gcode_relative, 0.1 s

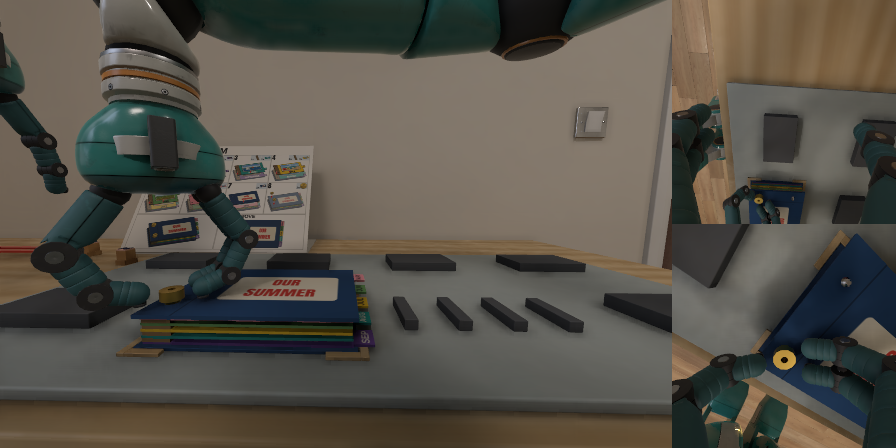R 375 141 40, 0 -1 -100, 63 -77 1, 27, tips 0 -22 129, 12 21 131, -12 21 131. L 415 361 144, -1 0 -100, 100 1 -1, 124, tips 0 71 146, 12 -70 147, -12 -70 146. Base. Head 1 6. Camera 187 2 121, 99 2 -10, 2 -100 0

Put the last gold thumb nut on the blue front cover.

T1 G91 G1 X-0.8 Y-6.2 Z11.0 A0.0 B0.0 C1.0 S32.6
T1 M100 (thumb) 0.0 -2.0 0.0
T1 M100 (index) 0.0 2.1 0.0
T1 M100 (middle) 0.0 1.7 0.0
T2 G91 G1 X0.0 Y0.0 Z0.0 A0.0 B0.0 C0.0 S123.6
